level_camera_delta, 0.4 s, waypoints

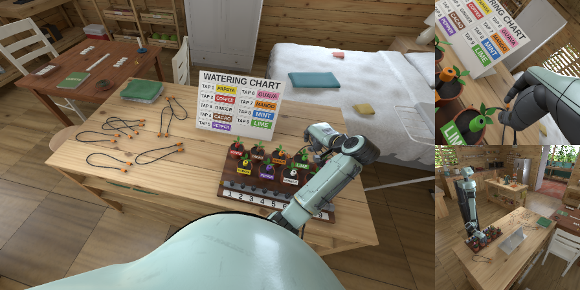R 401 604 471, 12 96 26, -16 -24 96, 11, tips 19 35 148, 21 77 150, 8 52 90, -13 48 80. Base. Camera 1548, 0 79 61, 100 0 0

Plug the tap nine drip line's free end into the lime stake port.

R501513502500500500501t500500500i500501500m500500499r500500500
